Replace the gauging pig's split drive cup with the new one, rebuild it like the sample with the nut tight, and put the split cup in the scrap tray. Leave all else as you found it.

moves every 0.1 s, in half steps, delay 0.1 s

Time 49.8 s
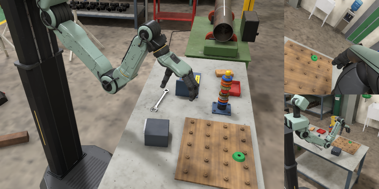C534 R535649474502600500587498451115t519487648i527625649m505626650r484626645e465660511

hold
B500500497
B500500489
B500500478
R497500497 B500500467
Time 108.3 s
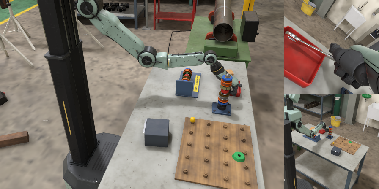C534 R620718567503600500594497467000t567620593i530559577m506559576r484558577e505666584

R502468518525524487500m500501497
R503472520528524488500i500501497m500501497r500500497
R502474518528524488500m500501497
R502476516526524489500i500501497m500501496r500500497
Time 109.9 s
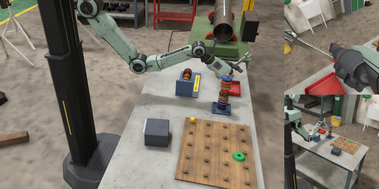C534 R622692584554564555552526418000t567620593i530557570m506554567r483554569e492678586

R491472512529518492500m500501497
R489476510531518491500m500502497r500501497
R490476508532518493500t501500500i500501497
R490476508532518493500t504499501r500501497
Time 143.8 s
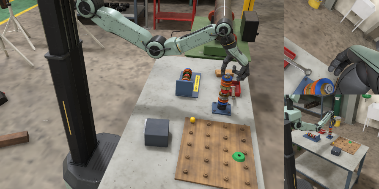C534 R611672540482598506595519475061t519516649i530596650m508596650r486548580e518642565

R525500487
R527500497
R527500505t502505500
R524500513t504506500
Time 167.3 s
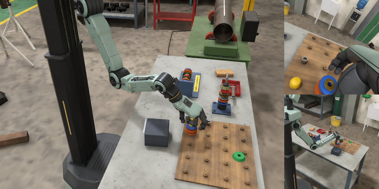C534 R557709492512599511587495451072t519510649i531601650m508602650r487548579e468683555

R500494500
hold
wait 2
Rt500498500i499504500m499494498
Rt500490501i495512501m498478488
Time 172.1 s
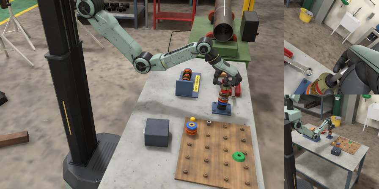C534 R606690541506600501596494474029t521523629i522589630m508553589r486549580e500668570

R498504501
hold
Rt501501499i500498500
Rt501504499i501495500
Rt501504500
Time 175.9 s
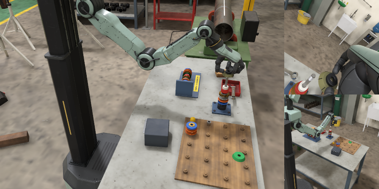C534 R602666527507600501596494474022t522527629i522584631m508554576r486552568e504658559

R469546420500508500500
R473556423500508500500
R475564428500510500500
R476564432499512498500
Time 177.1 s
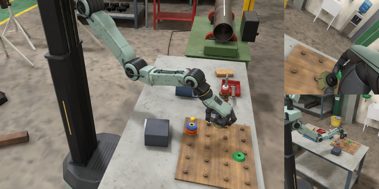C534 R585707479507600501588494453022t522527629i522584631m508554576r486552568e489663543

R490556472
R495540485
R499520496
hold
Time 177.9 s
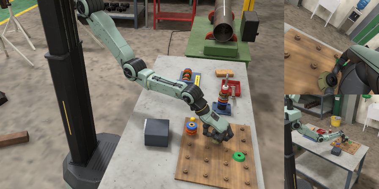C534 R583719474507600500587494451022t522527629i522584631m508554576r486552568e489662542

R504514501494500502500
R504518501494500502500
R503518501
R501518502
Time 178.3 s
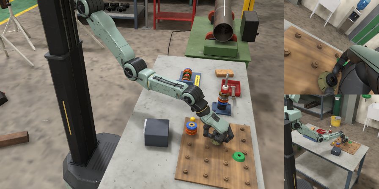C534 R584721473505600497587494452022t522527629i522584631m508554576r486552568e489662542

R498516501
R498510501
R500504500t501507498i501493498r500500499
Rt500502499i500498499
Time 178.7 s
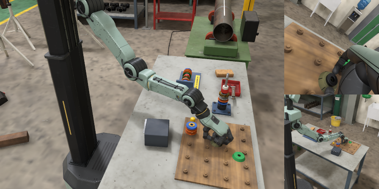C534 R584725474505600496587493452022t522528629i522584631m508554576r486552568e489662543

Rt500499500i500501500r500500501
Rr500500501
Rt500498500i500501500
Rt500498501i500502500
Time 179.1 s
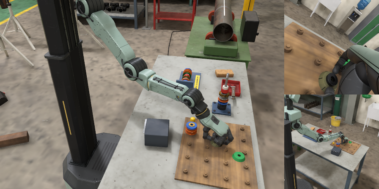C534 R584725474505600496587493452023t522527629i522585631m508554576r486552569e489662543

Rt500496500i500504500
Ri500504500
Ri499503500m500499504r500498503
Rm500498508r500498507
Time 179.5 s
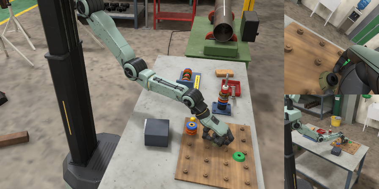C534 R584725474505600496587493452029t522523629i522589631m508554576r486552569e489662543

Rm500498509r500497508
Rm500500507r500499506
Rm500500505r500499504
hold
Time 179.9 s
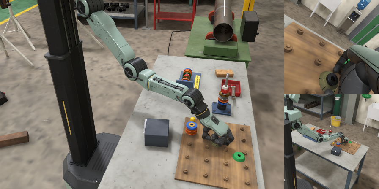C534 R584725474505600496587493452029t522523629i522590631m508552586r486548577e489662543

Rm500500502r500500502
R500496500
R500480500
R501460502m500500501
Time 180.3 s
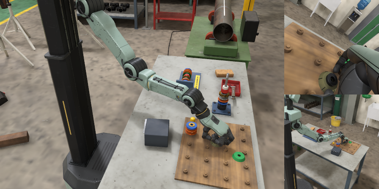C534 R584724474505600496587493452029t522523629i522590631m508552589r486548580e489662543

R501438504500498500500
R504420505501496502500
R507410508503494501500
R512410515502492499500
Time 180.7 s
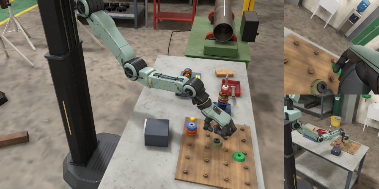C534 R585707475506600497589493454029t522523629i522590631m508552590r486548580e490661542

R521416529500492500500
R531426544501492502500
R540444558501492502500
R546462564500492500500
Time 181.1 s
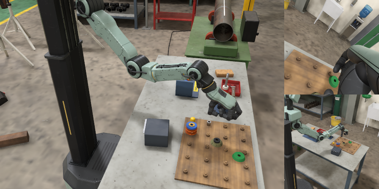C534 R589692482506600497591493459029t522523629i522590631m508552590r486548580e493659543

R539478556500494500500
R529484541503496501500
R516492522
hold
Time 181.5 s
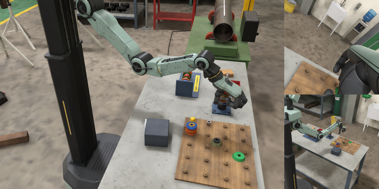C534 R597687493505600497592494462029t522523629i522590631m508552590r486548580e498657547

hold
hold
B499500499
B497500495
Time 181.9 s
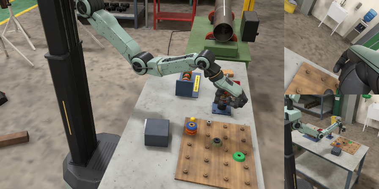C534 R597687493506600498592494462029t522523629i522590631m508552590r486548580e499657547

B494500489
B491500482
B487500476
R495498498 B484500471
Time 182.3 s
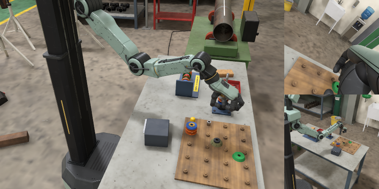C534 R588687485505600497590494458029t522523629i522590631m508552590r486548580e492657544

B482501466
B479501461
B476501457
B474501453
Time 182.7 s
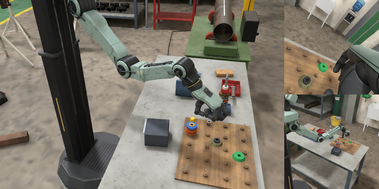C534 R564687467505600497585494447029t522523629i522590631m508552590r486548580e476657538

B472501448
R497498499 B469502444
B467502441
B466502440
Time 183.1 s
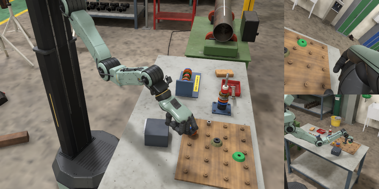C534 R531687449504600496576494435029t522523629i522590631m508552590r486548580e458657533

B465502437
B464502435
B463502434
B463503432
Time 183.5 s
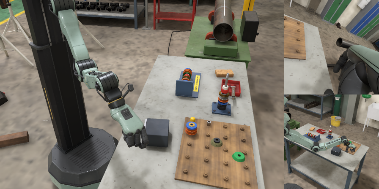C534 R485687435504600495562494422029t522523629i522590631m508552590r486548580e430657530

B463503431
B463503434
R503500501498500501500 B463503435
B463503435
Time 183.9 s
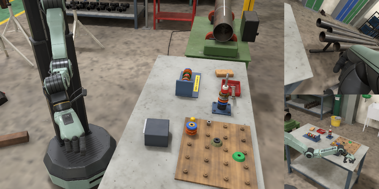C534 R432687428503600495544494410029t522523629i522590631m508552590r486548580e399657534

B465502437
B466502440
B468502441
B469502444
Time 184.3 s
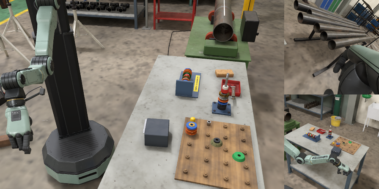C534 R383687433501600494525494403029t522523629i522590631m508552590r486548580e372657543

B471502448
B473502452
R502500499 B476502457
R504500499 B478501462
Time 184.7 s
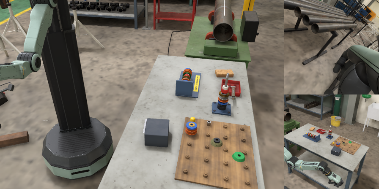C534 R345687444500600493509493401029t522523629i522590631m508552590r486548580e350657555

B481501467
B484501470
B487501474
R502502499 B490501480
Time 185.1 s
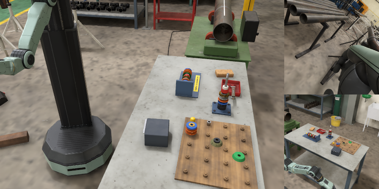C534 R323687454500600493499493400029t522523629i522590631m508552590r486548580e338657565

B493501487
R504500499 B496501492
R504500499 B501501496
B507501498
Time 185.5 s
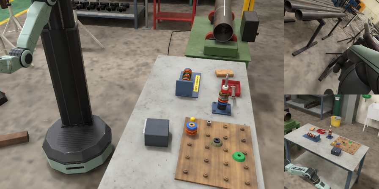C534 R316687458499600493496493400029t522523629i522590631m508552590r486548580e334657569

B515501498
B523501496
B531500494
B538500493
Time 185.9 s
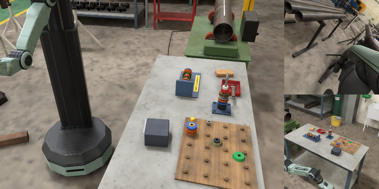C534 R319686450499600493497493400029t522523629i522590631m508552590r486548580e336657563

B544500494
B549500495
B554500495
B557499495
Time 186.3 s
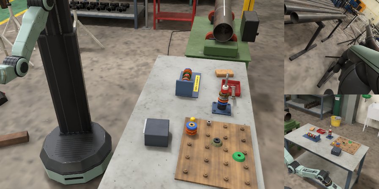C534 R321687430499600493497493400029t522523629i522590631m508552590r486548580e337657544

B559499495
B561499497
B561499498
B560499499
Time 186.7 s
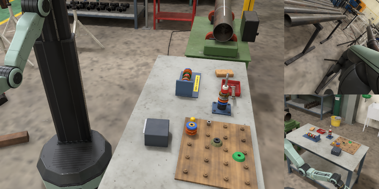C534 R323687400499600494496494400029t522523629i522590631m508552590r486548580e340657511

B558499500
B555499500
B550499501
B545499502
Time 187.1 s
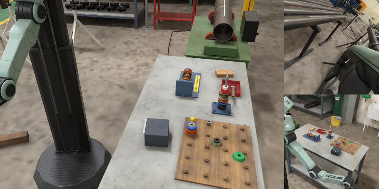C534 R325687375499600494496494400029t522523629i522590631m508552590r486548580e343657487

B540499502
B533499502
B525499502
B517499502
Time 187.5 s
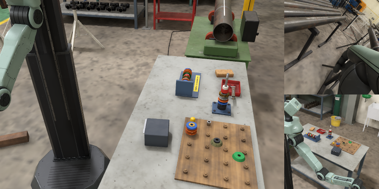C534 R326687361499600494496494400029t522523629i522590631m508552590r486548580e344657474

B509499502
B503499503
B501499506
B502499511
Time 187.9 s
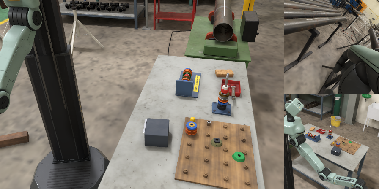C534 R329687358499600494497494400029t522523629i522590631m508552590r486548580e345657469

B505499517
B507500523
R503502497 B508500530
R504500499 B510500535
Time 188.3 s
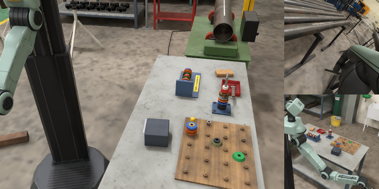C534 R341687354500600494503494400029t522523629i522590631m508552590r486548580e350657467

B512500539
B513500544
R502502499 B514500549
B516500553
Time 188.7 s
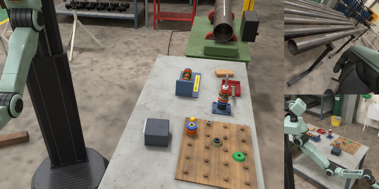C534 R368687347501600494515493401029t522523629i522590631m508552590r486548580e363657461

R503498501 B517500557
B518501561
R502500499 B519501565
B519501567
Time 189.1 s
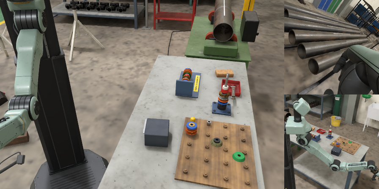C534 R408687344502600494532493405029t522523629i522590631m508552590r486548580e382657455

R503500501 B520501569
B521501570
B521501571
B521501572
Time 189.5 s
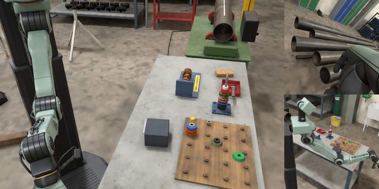C534 R455687349503600494550494414029t522523629i522590631m508552590r486548580e406657452

B521501573
B520501572
B520502570
B520502568
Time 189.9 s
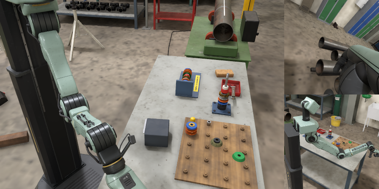C534 R506687367504600495569494428029t522523629i522590631m508552590r486548580e438657457

B519501565
B518501562
B518501559
B517501555
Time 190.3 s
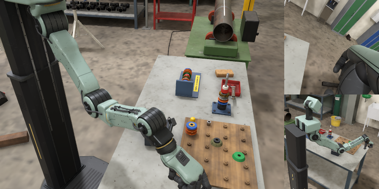C534 R539687387505600496580494441029t522523629i522590631m508552590r486548580e454657463

R499500498 B515501551
B514501547
B513501542
B511501536
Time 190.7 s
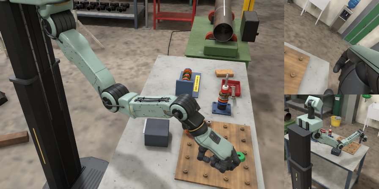C534 R566687409505600497588494454029t522523629i522590631m508552590r486548580e471657472

B509501530
R497498499 B508501524
B506501519
R497500499 B504501513
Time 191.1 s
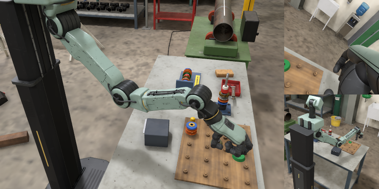C534 R580687424506600497592494462029t522523629i522590631m508552590r486548580e481657479

R497500497 B502501508
hold
hold
B500500500
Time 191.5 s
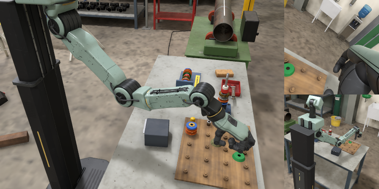C534 R583687428506600497593494464029t522523629i522590631m508552590r486548580e483657481

R500506500e500506500
R500522500e500522500
R500538500e500536500
R500548500e498542501
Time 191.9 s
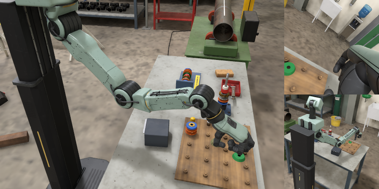C534 R583690428506600497593494464029t522523629i522590631m508552590r486548580e483659481

R500548500e499542503
R501542502e500540500
R501530502e502538499
R500514500e504526499
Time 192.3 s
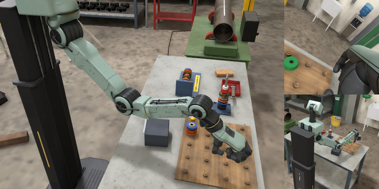C534 R583700428506600497593494464029t522523629i522590631m508552590r486548580e483668481

Re502508499
hold
hold
hold
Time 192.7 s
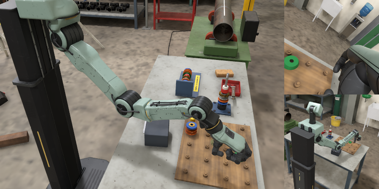C534 R583701428506600497593493464029t522523629i522590631m508552590r486548580e483671481

R515504518500496500500
R532506537502490499500
R549508555502484499500
R558512567503480501500
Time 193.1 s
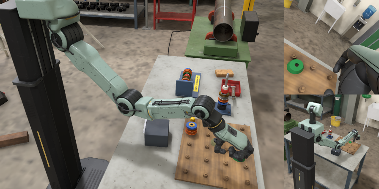C534 R588702433506600498595494469029t522523629i522590631m508552590r486548580e485671482

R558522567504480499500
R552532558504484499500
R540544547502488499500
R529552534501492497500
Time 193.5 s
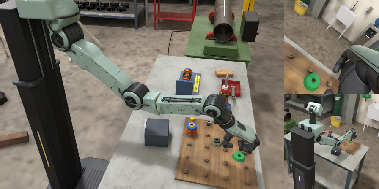C534 R600708447506600502598495482029t522523629i522590631m508552590r486548580e492665485

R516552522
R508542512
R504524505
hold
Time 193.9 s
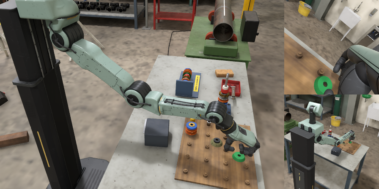C534 R603718451506600502599494484029t522523629i522590631m508552590r486548580e493664488

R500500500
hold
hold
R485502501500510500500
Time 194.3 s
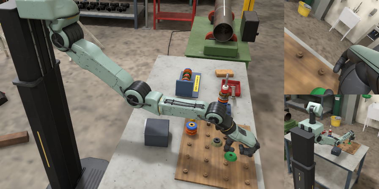C534 R603718451507600502599494484029t522523629i522590631m508552590r486548580e493664488

R471502502500520500500
R465504504500522500500
R467502503500520500500
R479502501501512502500
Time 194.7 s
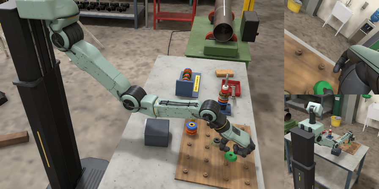C534 R597719452508600501595493469029t522523629i522590631m508552590r486548580e487675492

hold
hold
hold
R494508502500496500500
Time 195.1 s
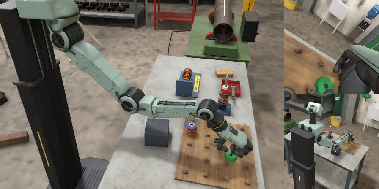C534 R596719452507600501595494468029t522523629i522590631m508552590r486548580e487675492

R492516501500492500500
R494522500
R497520499500498500500
R500520500
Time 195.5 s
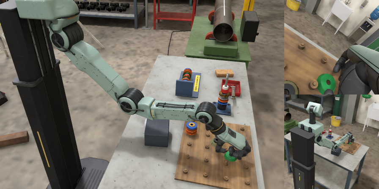C534 R594723452506600502596494471029t522523629i522590631m508552590r486548580e486676492

R500518500
R501512502
hold
R500498500
